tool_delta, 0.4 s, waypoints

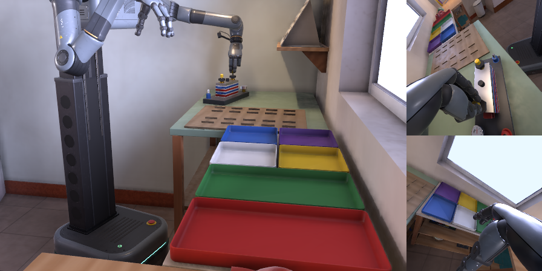R -154 36 1276, 0 100 0, 88 0 -47, 96, tips 17 -13 122, 29 106 123, 6 107 125, -18 107 121. L 150 247 2087, -2 98 21, 1 -21 98, 4, tips 16 -35 124, 24 -53 124, 6 -58 124, -14 -43 57. Base. Camera 1198, 0 28 96, 100 0 0

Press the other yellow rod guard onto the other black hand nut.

R500500500 L501500505500501500496t503476491i499512494m500511495r500500501 B500500500
